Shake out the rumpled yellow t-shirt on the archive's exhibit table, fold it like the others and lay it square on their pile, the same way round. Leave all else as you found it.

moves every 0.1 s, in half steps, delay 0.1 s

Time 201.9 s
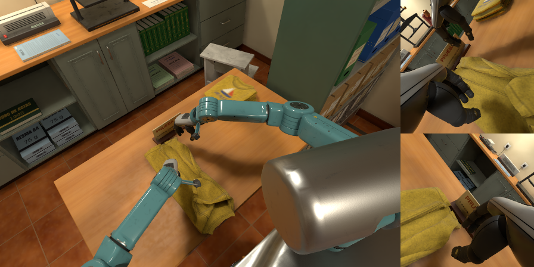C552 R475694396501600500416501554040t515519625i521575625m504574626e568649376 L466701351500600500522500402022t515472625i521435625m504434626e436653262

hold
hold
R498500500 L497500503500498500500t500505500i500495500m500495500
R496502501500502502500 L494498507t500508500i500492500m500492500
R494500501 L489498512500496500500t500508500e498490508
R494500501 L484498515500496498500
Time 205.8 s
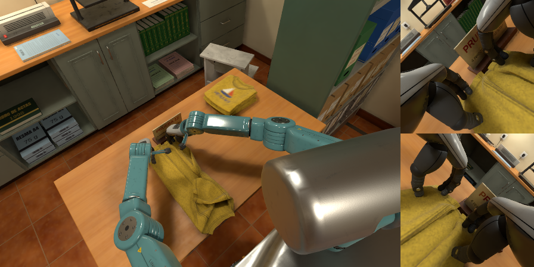C552 R463712397496600495421500562040t515519625i521575625m504574625e554654365 L438713384507600503541500409039t515480625i521426625m504426626e455652290

R500508500 L500508500
R500506500 L500508500
R500506500m500501500 Lm500499500
R500506500
R500506500
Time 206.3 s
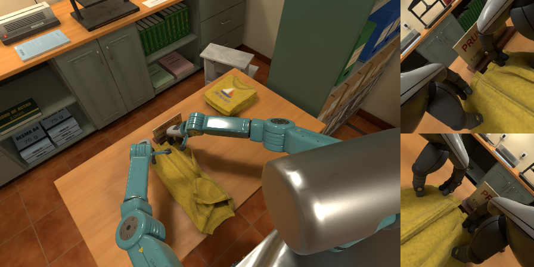C552 R463713397495600495421499562040t515519625i521574625m504574625e554655364 L438714384506600503541500409039t515480625i521426625m504427625e456652290

hold
Li500500501
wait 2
R500504500498500500500i500501500 L500508498
R500506500
Rm500502501 Li501499500
R500508500 Lt500499500
L500508500m500498500
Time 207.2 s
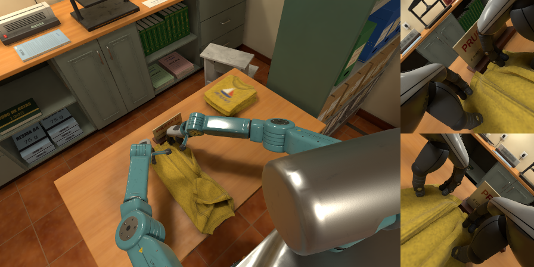C552 R463714397495600495421499562040t515519625i521575625m504574625e553655364 L438714384506600503541500409039t515480624i521426626m504426625e455652290

Rt500499500 Li500499499
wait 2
R500506500t501499500 Lm501499501
Rt500506499i500495500m500496500 Lt500495500i500503501m500503501
R500508498t500506500 L500508498m500504501
R503508497m500496500 L503508497t500495500i500504501
